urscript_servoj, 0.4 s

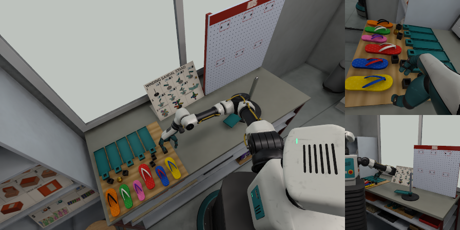R joints -9 68 117 76 -47 20, 431 -339 111, -6 40 -92, 99 15 0, 55, tips 15 12 124, 24 82 125, 7 82 125, -10 40 66, -21 40 60. Torso joints 330. Base. Camera 276 105 1025, 13 -60 -79, -99 -6 -12
servoj([-0.1546, 1.1941, 2.0421, 1.3283, -0.8220, 0.3537])
rq_move(109)
set_thumb([0.015, 0.012, 0.124])
set_index([0.024, 0.082, 0.125])
set_middle([0.007, 0.082, 0.125])
set_ring([-0.010, 0.040, 0.066])
set_little([-0.021, 0.040, 0.060])
set_torso([0.330])
set_base([0.000, 0.000, 0.0000])

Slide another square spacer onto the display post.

servoj([-0.1608, 1.2012, 2.0416, 1.3328, -0.8109, 0.3530])
set_index([0.024, 0.082, 0.126])
set_little([-0.022, 0.040, 0.059])
set_base([0.006, 0.003, 0.0595])
